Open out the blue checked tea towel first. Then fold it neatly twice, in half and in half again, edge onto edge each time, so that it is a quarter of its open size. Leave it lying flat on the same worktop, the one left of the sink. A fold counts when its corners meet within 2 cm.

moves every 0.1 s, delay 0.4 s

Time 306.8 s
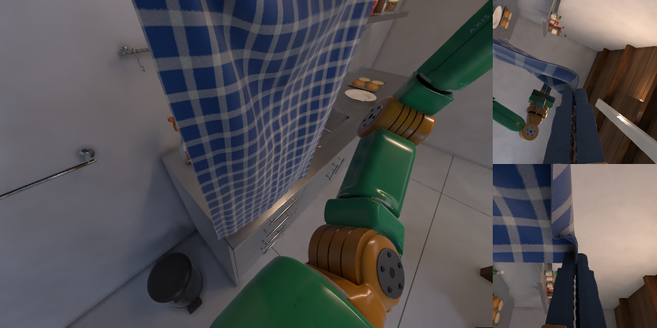C545 R563485356485495599501400495002e560536301 L484485285555488583453414519002e421530219 E458545

R489511510499500500500 L489511510500496502500
R485515515498499500500 L485516515500494503500
R483517517498498500500 L483517517500493504500
R483518517498498499500 L483518517500492504500
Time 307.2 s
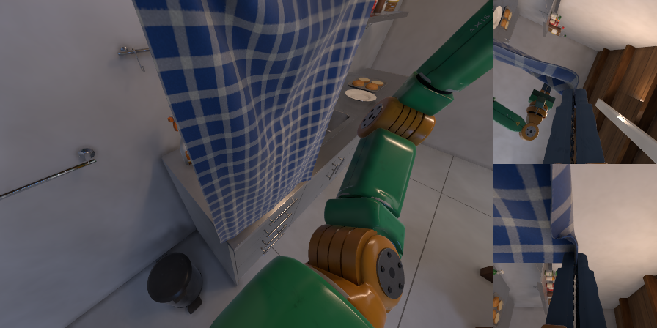C545 R563485356485495599501400495002e560536301 L484485285555488583453414519002e421530219 E458545

R484519516498498499500 L484519516500492504500
R484521517498498500500 L484521516500492505500
R483523518498498500500 L483522518499492506500
R482524519498497500500 L482523519499492506500
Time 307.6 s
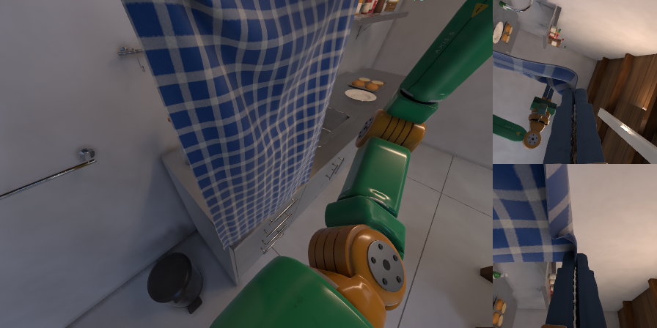C545 R558490362485497599501400497002e562542302 L479491291549490587455412515002e420533219 E458545

R482523518498497500500 L482523519500492506500
R485521516 L485520516500493505500
R488516512499499500500 L488516512500494504500
R493509506 L493510505
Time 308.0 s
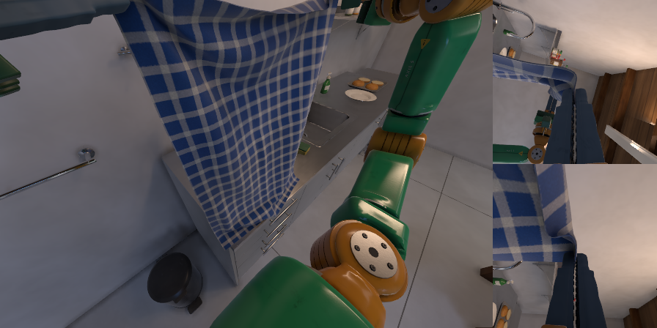C545 R551499370483499599500400499002e567548299 L472499299540493592460409511002e419537219 E458545

R497503500500499500500
hold
L500499497
hold
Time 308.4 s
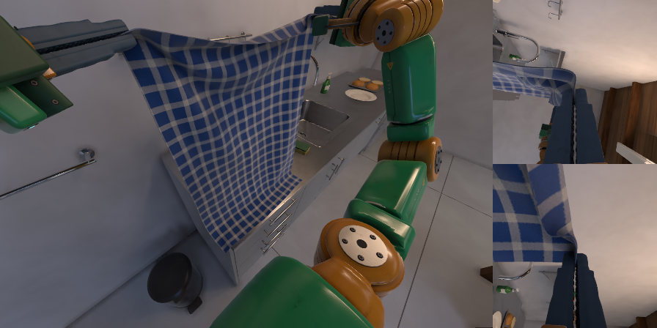C545 R545507378481501598499400501002e572549295 L466508307531496595466406508002e418541220 E458545

hold
L499500499
R500500499 L499499499
hold
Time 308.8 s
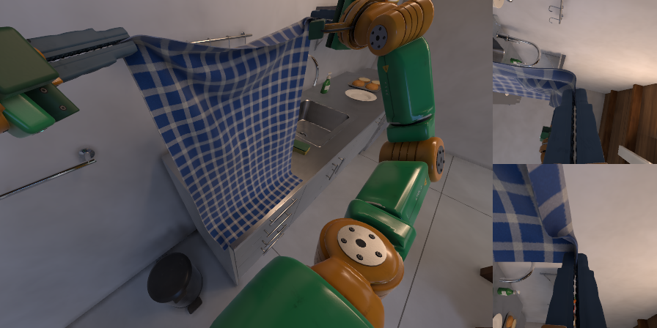C545 R544508378480501598499400501002e572549295 L465509307530496595466406507002e418541220 E458545

hold
hold
L500500498
hold
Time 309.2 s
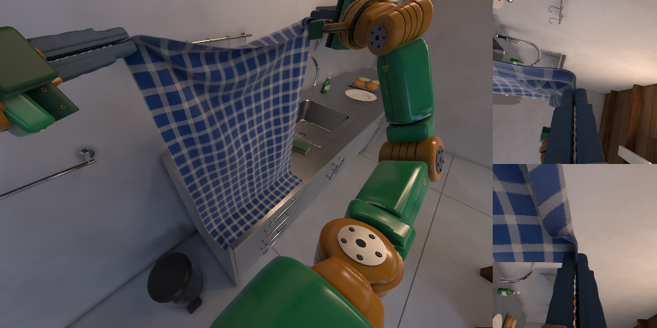C545 R544508378480501598499400501002e572549295 L465509308530497595466406507002e418541220 E458545

L500500498
hold
hold
hold
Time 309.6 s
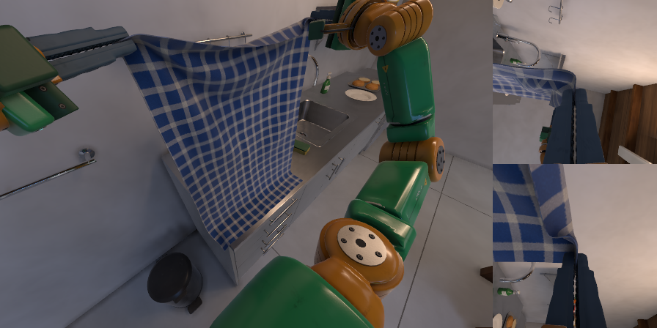C545 R544508379480501598499400501002e572549295 L465509308530496595466406507002e418541221 E458545

hold
hold
hold
hold
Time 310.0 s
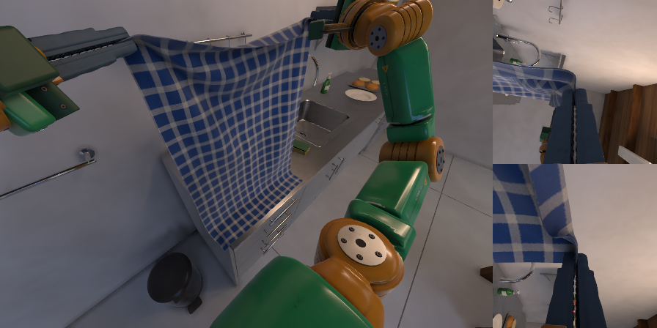C545 R544508379480501598499400501002e572549295 L465509308530497595466406507002e418541221 E458545

hold
hold
hold
hold
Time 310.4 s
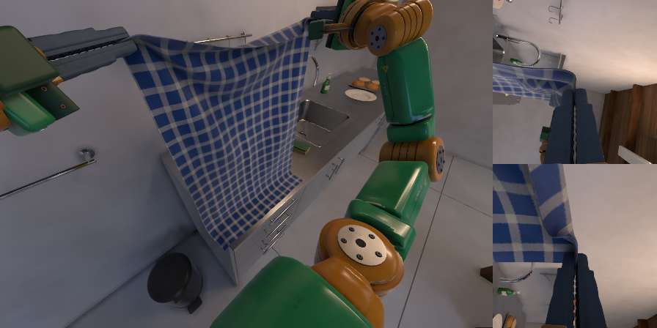C545 R544508379480501598499400501002e572549295 L465509308530496595466406507002e418541221 E458545

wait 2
R499500499 L499501499500499501500
R494508505499500500500 L494509505500497502500
R489518512 L489518511500495503500
R484526517499500500500 L485526517499494504500
R482530520499500500500 L483530520498493505500
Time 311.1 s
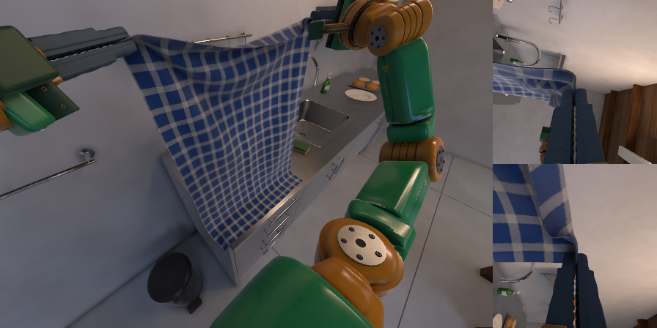C545 R544508379480501598499400501002e572549295 L465509308530497595466406507002e418541221 E458545

R481531521498500500500 L482532521498492505500
R482531521 L482532521499491505500
R483530520498500500500 L482530520499491506500
R483530519 L483529519498492506500
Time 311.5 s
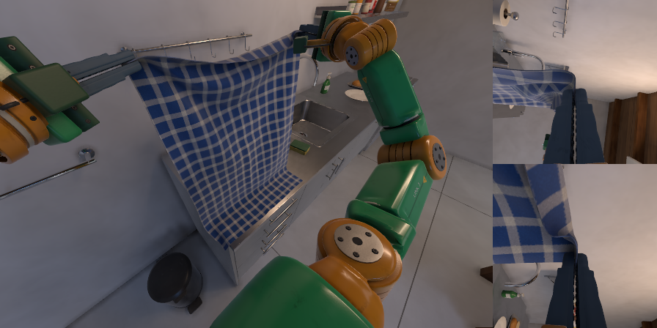C545 R540515384481502598499400502002e572549295 L461515313525498597470405506002e418545222 E458545

R483529519498500500500 L483529519498492506500
R483529520 L483529520498491506500
R483529520498500499500 L484529520498492506500
R485529519 L485528519498492506500
